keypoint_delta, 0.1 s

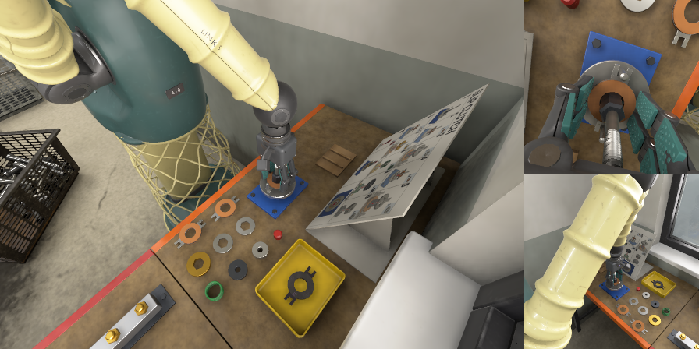R 4 517 393, 0 100 0, -74 0 68, 55. Base. Camera 588, -6 79 61, 100 7 0

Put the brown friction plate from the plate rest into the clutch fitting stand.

R500502500496500503504500496 B500500500
